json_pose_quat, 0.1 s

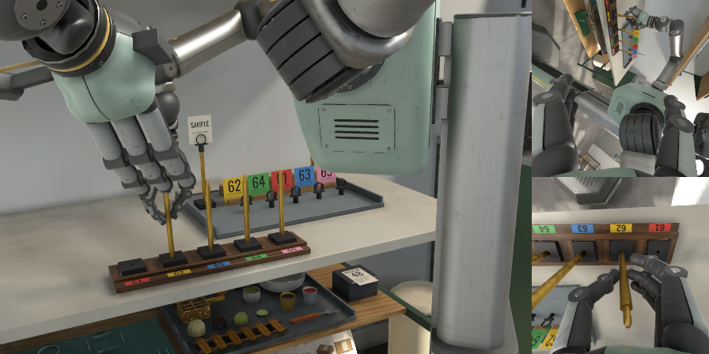R 501 -171 137, 0 0 -100, 70 71 0, 7, tips 0 -9 145, 23 23 147, 0 16 145, -23 22 146. L 206 367 450, 11 -87 -47, 24 -44 87, 126, tips 0 76 145, 23 -74 147, 0 -74 147, -23 -74 147. Base. Camera -65 843 527, 31 -91 -27, -95 -31 -3
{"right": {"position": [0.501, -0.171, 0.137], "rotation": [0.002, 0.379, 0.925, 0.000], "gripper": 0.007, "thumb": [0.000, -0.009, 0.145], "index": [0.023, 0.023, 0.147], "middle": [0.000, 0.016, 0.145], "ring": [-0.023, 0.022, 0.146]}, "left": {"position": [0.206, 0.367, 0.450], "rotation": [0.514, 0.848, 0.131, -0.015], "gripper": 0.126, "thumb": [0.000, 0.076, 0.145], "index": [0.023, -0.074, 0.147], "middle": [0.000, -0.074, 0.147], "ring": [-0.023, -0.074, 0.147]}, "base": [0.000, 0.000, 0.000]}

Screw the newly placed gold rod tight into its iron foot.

{"right": {"position": [0.500, -0.169, 0.137], "rotation": [0.000, 0.581, 0.814, 0.003], "gripper": 0.000, "thumb": [0.000, 0.001, 0.140], "middle": [0.000, 0.005, 0.141], "ring": [-0.023, 0.023, 0.146]}}
